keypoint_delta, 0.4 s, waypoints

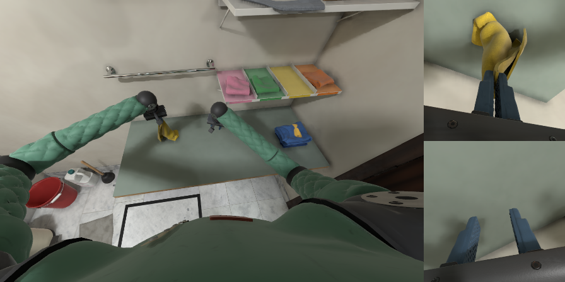R 28 688 594, -5 95 31, -98 -11 18, 40. L -307 624 588, -4 95 30, -96 5 -29, 4. Base. Head -9 54. Camera 1602, 0 82 58, 100 0 0

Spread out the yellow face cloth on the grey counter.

R500500500500500500500500500 L513517486506501496498502493 B500500500 E500499
